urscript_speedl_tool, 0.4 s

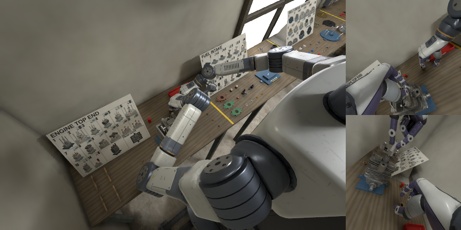R 63 803 600, -19 97 -15, -92 -23 -32, 16, tips 23 25 125, 21 67 126, 7 44 74, -10 40 66, -21 39 60. L 32 690 470, 0 100 0, 66 0 -75, 0, tips 16 -35 124, 17 -55 125, 6 -45 63, -10 -43 56, -22 -42 51. Base. Camera 950, 0 84 54, 100 0 0

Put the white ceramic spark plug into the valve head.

speedl(in_tool([0.000, 0.000, 0.000, 0.00, 0.00, 0.00]), a=5) # right
rq_move(214) # right
set_thumb([0.000, 0.000, 0.000]) # right
set_index([0.000, 0.000, 0.000]) # right
set_middle([0.000, 0.000, 0.000]) # right
set_ring([0.000, 0.000, 0.000]) # right
set_little([0.000, 0.000, 0.000]) # right
speedl(in_tool([-0.002, 0.004, 0.035, 0.00, 0.00, -0.20]), a=5) # left
rq_move(255) # left
set_thumb([0.000, 0.000, 0.000]) # left
set_index([0.000, 0.000, 0.000]) # left
set_middle([0.000, 0.000, 0.000]) # left
set_ring([0.000, 0.000, 0.000]) # left
set_little([0.000, 0.000, 0.000]) # left
set_base([0.000, 0.000, 0.000])
